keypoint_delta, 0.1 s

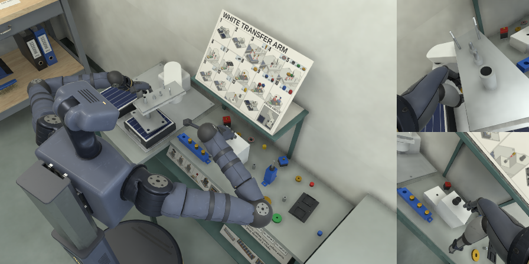R 62 1151 854, 0 100 0, 56 0 83, 96, tips 15 -12 123, 21 106 124, 4 106 125, -13 107 122, -28 104 102. L -265 1241 1182, 14 98 -11, -73 3 -68, 9, tips 15 -35 124, 24 -58 125, 6 -60 125, -10 -43 56, -22 -42 51. Base. Camera 2101, -1 78 62, 100 2 0

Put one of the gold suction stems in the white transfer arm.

R500500500 L500507500507500507493501494t501483494i498507498m499509496r500501500l501501500
